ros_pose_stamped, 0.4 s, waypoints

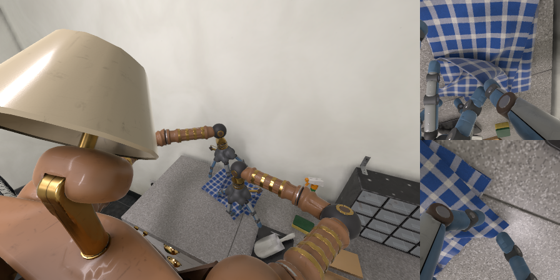R 620 -94 952, -3 -7 -100, -93 38 0, 31, tips 0 -24 177, 143 0 159, 0 27 177, -143 0 159. L 780 21 1045, 1 -26 -97, 91 41 -10, 0, tips 0 1 180, 116 0 177, 1 -16 180, -116 0 177. Camera -27 -231 1837, 75 35 -55, 43 -90 1
right_pose: {position: {x: 0.6201, y: -0.0945, z: 0.9515}, orientation: {x: 0.558, y: -0.829, z: 0.021, w: 0.030}}
right_gripper: {position: 0.0310}
right_thumb: {thumb_x: 0.0000, thumb_y: -0.0235, thumb_z: 0.1773}
right_index: {index_x: 0.1434, index_y: 0.0000, index_z: 0.1592}
right_middle: {middle_x: 0.0000, middle_y: 0.0270, middle_z: 0.1772}
right_ring: {ring_x: -0.1435, ring_y: 0.0000, ring_z: 0.1592}
left_pose: {position: {x: 0.7805, y: 0.0210, z: 1.0447}, orientation: {x: 0.534, y: 0.835, z: -0.109, w: 0.073}}
left_gripper: {position: 0.0000}
left_thumb: {thumb_x: 0.0000, thumb_y: 0.0011, thumb_z: 0.1796}
left_index: {index_x: 0.1158, index_y: 0.0000, index_z: 0.1773}
left_middle: {middle_x: 0.0008, middle_y: -0.0163, middle_z: 0.1805}
left_ring: {ring_x: -0.1158, ring_y: 0.0000, ring_z: 0.1771}

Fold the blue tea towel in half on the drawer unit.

right_pose: {position: {x: 0.6192, y: -0.0927, z: 0.9435}, orientation: {x: 0.558, y: -0.829, z: 0.021, w: 0.030}}
right_gripper: {position: 0.0345}
right_thumb: {thumb_x: 0.0000, thumb_y: -0.0271, thumb_z: 0.1791}
right_index: {index_x: 0.1462, index_y: 0.0000, index_z: 0.1572}
right_middle: {middle_x: 0.0000, middle_y: 0.0265, middle_z: 0.1788}
right_ring: {ring_x: -0.1463, ring_y: 0.0000, ring_z: 0.1572}
left_pose: {position: {x: 0.7805, y: 0.0208, z: 1.0444}, orientation: {x: 0.535, y: 0.835, z: -0.108, w: 0.073}}
left_thumb: {thumb_x: 0.0000, thumb_y: -0.0277, thumb_z: 0.1603}
left_index: {index_x: 0.1154, index_y: 0.0000, index_z: 0.1774}
left_middle: {middle_x: 0.0001, middle_y: 0.0241, middle_z: 0.1502}
left_ring: {ring_x: -0.1162, ring_y: 0.0000, ring_z: 0.1769}
